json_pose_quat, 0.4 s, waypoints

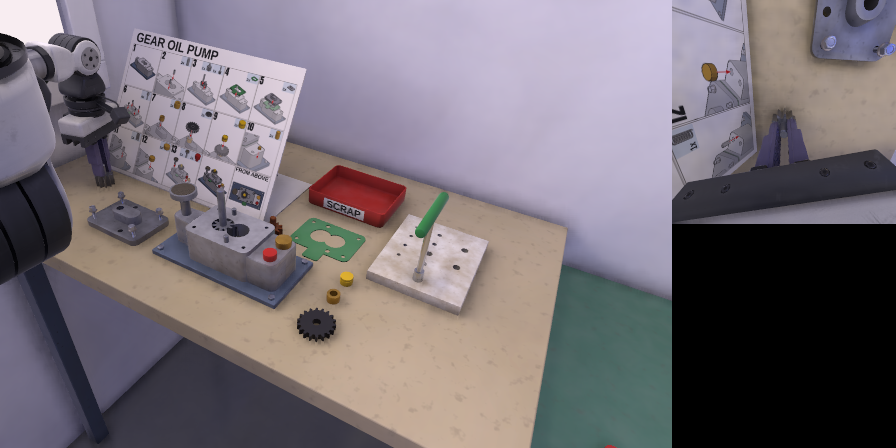R 644 439 38, -1 1 -100, -96 -27 1, 11. Base. Camera 124 -336 517, 74 34 -58, 46 -88 7
{"arm": {"position": [0.644, 0.439, 0.038], "rotation": [0.000, -0.796, 0.606, 0.005], "gripper": 0.011}, "base": [0.000, 0.000, 0.000]}

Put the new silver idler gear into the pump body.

{"arm": {"position": [0.644, 0.433, 0.086], "rotation": [-0.001, -0.793, 0.610, -0.001], "gripper": 0.000}}
